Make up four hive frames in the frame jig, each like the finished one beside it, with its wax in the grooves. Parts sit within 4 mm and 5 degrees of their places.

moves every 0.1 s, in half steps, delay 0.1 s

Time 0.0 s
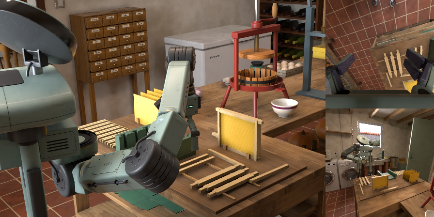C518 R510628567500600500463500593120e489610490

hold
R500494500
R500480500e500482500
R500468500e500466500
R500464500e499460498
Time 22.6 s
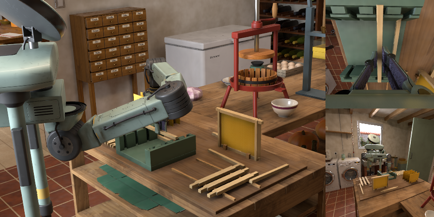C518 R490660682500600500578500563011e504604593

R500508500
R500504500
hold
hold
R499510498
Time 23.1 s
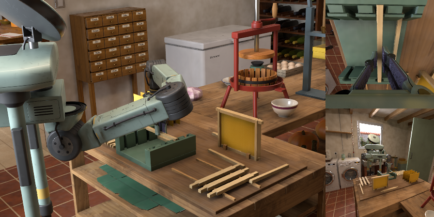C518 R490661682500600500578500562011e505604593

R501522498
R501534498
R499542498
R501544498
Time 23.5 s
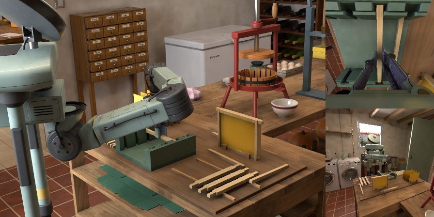C518 R491667682500600500578500562011e505607593

R501538498
R501528498
R501520498
R501510498
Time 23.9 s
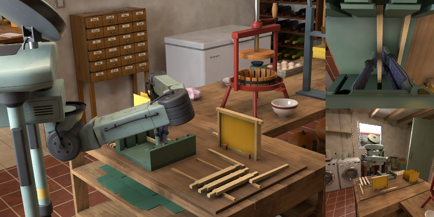C518 R490674682500600500578500562011e506610593

R501506498
hold
hold
hold
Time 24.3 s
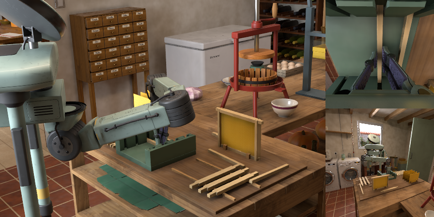C518 R491675682500600501578500562011e506611592

R500500500500500500500
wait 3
R500500500500500500514
R500500500500500500513
hold
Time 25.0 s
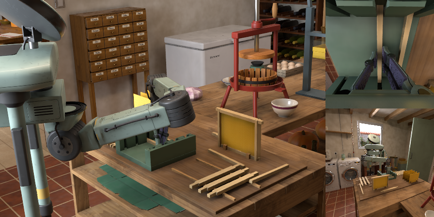C518 R490675682500600501578500562016e506611592

hold
hold
hold
R500496500
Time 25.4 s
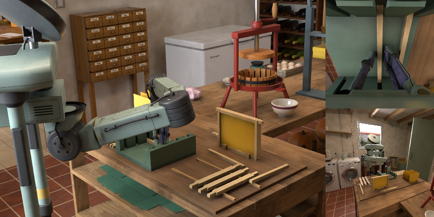C518 R490675682500600501578500562024e506611592

R500484500498500499500
R504468499
R514452498
R533442492
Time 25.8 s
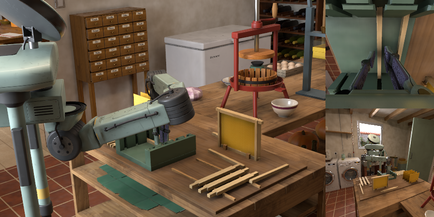C518 R492668681500600500578500562024e505607592

R560440484
R585444476498502501500
R599454468500504500500
R603470462500506500500
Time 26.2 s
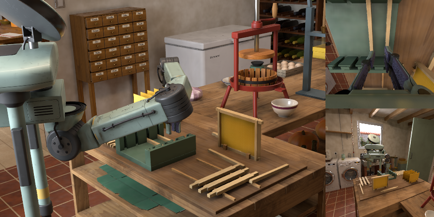C518 R508656676500600500579500561024e504605587

R602488456500506500500
R602504452499506498500
R606514451499506498500
R607522453499506498500
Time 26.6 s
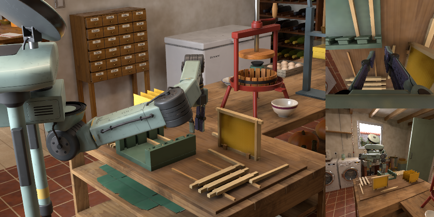C518 R530656666500600500582500557024e504607581

R603532454
R588542460499502498500
R564548470499502498500
R539548484
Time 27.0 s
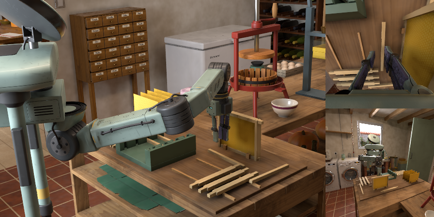C518 R549664658499600500583501556024e505613580

R519540494
R504526499
R500512500
R500504500
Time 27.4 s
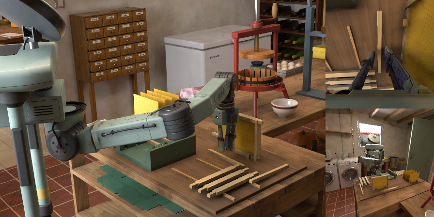C518 R551670657500600500583500556024e506616579

hold
hold
hold
R500510500
R498522501
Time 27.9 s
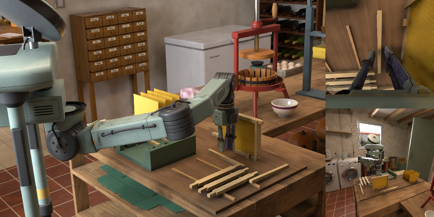C518 R551670657500600500583500556024e506616579

R498532501
R501538502
R500532500
R498522499
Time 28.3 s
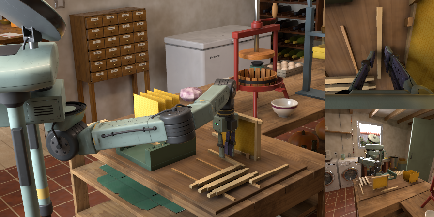C518 R551678657500600499583500556024e506620579

R498510499
R498504501
hold
R500500500500500500476
hold
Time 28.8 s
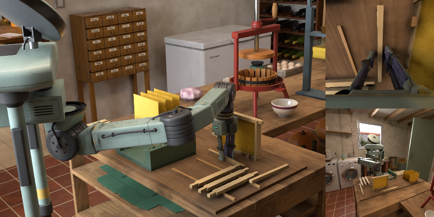C518 R551680657500600500583500556024e506620578

hold
hold
hold
hold
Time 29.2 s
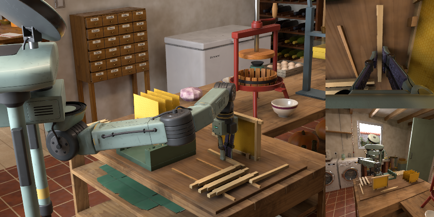C518 R551680657500600500583500556012e506620578

hold
hold
R498486501
R499470502
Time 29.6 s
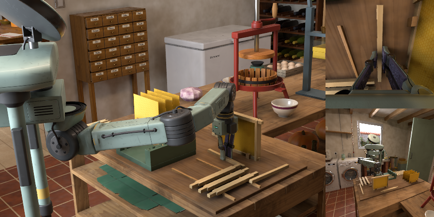C518 R551680657500600500583500556011e506620578

R493452511
R484438524
R467428544
R447428558500498500500
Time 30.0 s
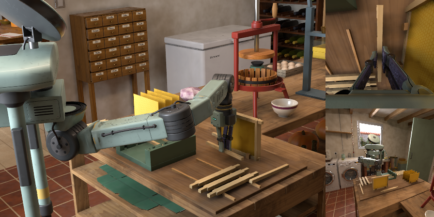C518 R549670659500600500583500555011e506616580

R425438555500496500500
R411450538501496502500
R398458521501496502500
R389466507501496502500
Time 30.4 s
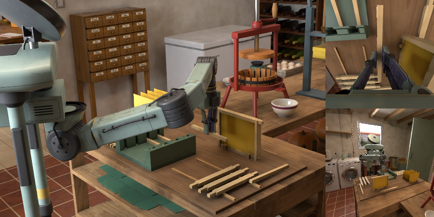C518 R532655671501600500582500558011e504606585

R382470499
R384474496499496502500
R385478500499496502500
R382484503499496502500
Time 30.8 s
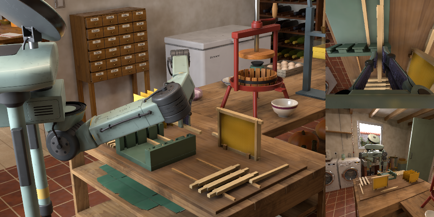C518 R510650671501600500580499560011e502602582

R387496507
R400512510501498502500
R426532510501498502500e516528524
R454542508e524548522
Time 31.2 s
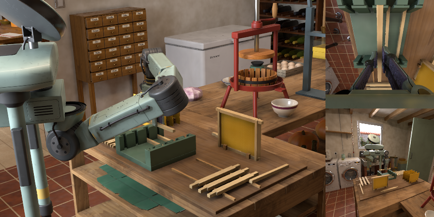C518 R484650673502600499579499562011e502599585

R478540505
R490532503
R496518501
hold
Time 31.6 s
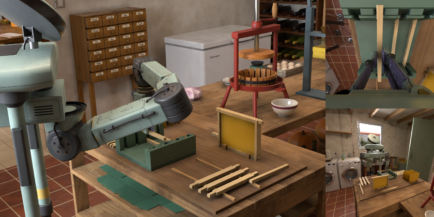C518 R480657674500600500579500562011e504604587

hold
R500500500
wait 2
R500502500500498500500
R499506498
R499508498
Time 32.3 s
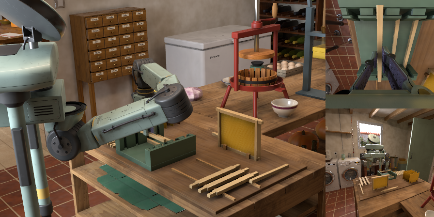C518 R480658674500600500578500562011e504605587

R501510498
R502510499
R502510499
R500508500
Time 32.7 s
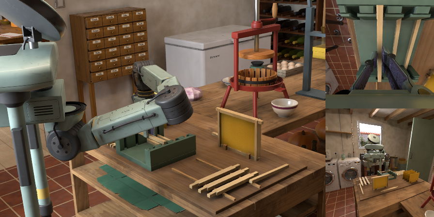C518 R480660673500600500578500562011e504606587

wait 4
R498500501
hold
hold
R500502500
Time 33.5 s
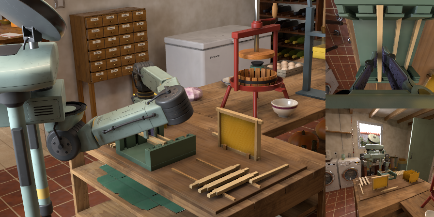C518 R480661673500600500578500562011e504606587

hold
R500502500
R500502500
hold
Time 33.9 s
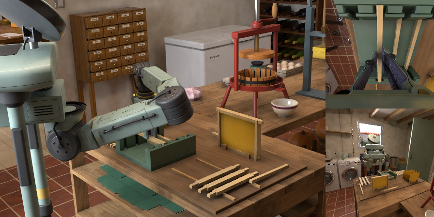C518 R480661673500600500578500562011e504606587

hold
hold
R500510500
R500520500
R501532502
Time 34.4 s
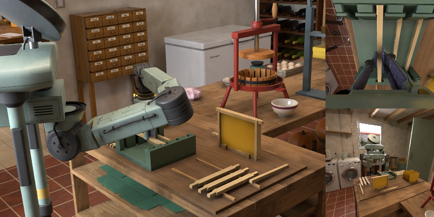C518 R480663673500600500578500562011e504606587

R501540502
R500542500
R500536500
R498526501
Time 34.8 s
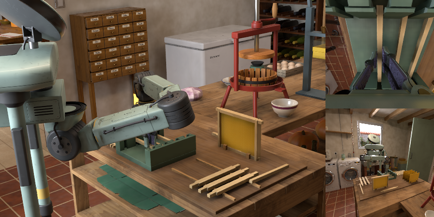C518 R480671673500600499578500562011e506610587

R498516501
R498510501
hold
R500502500
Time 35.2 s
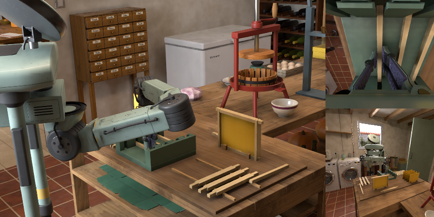C518 R480675673500600500578500562011e506612587

hold
hold
R500500500500500500514
R500500500500500500513
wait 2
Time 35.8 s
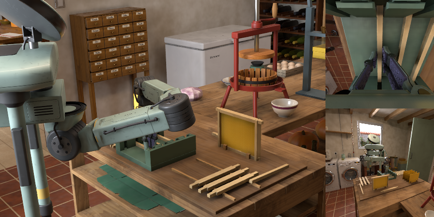C518 R480675674500600500578500562020e506612587

R500500500
hold
R500494500
R500480500
R506464498500502500500
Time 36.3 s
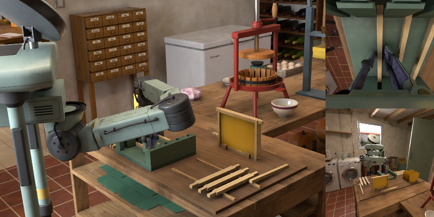C518 R480674674500600500578500562024e506612587

R515450493500504500500
R538442486498512501500
R566438478498524501500
R587446469500532500500
